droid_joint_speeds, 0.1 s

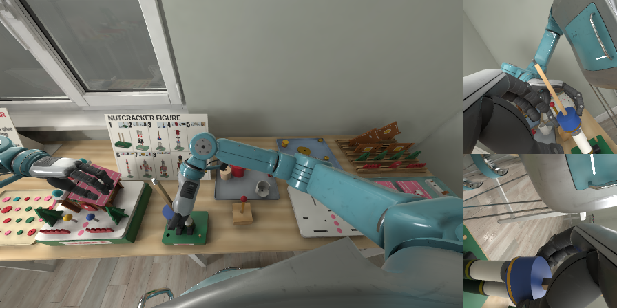R joints 54 12 -65 95 91 -79 -102, 328 84 171, 16 49 -85, -95 31 0, 48, tips 14 16 124, 24 78 125, 6 79 125. L joints 60 55 -58 76 142 -95 -80, 391 254 261, -33 -47 -82, 13 84 -53, 43, tips 15 -18 124, 24 -76 126, 7 -76 126. Torso joints 419. Base. Head -16 48. Camera 111 -22 624, 64 -18 -74, -28 -96 0

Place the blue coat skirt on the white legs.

[-0.05, 0.00, -0.03, -0.05, -0.04, 0.04, -0.07, 0.65, 0.000, 0.000, 0.000, 0.000, 0.000, 0.000, 0.000, 0.000, 0.000, 0.00, 0.00, 0.00, -0.01, 0.00, 0.00, 0.00, 0.56, 0.000, 0.000, 0.000, 0.000, 0.000, 0.000, 0.000, 0.000, 0.000, 0.000, 0.000, 0.000, 0.00, 0.00, 0.00]
